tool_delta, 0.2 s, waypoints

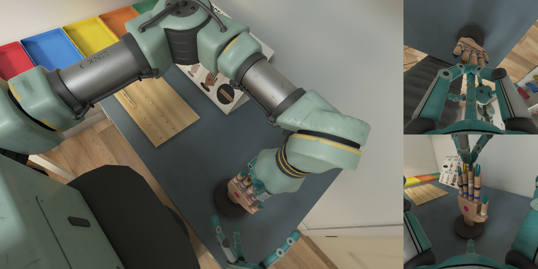R 180 527 32, 16 0 99, 85 50 -14, 142, tips 0 -109 127, 96 55 129, -96 55 129. L 188 446 113, -1 100 0, 99 1 12, 0, tips 0 8 145, 6 -3 146, -8 -4 146. Base. Camera 690, 10 88 46, 99 -11 0

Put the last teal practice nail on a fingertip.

R500500500500500500500t500500500i500500500m500500500 L500500501500500499500t499495497i498503498m507506495 B500500500
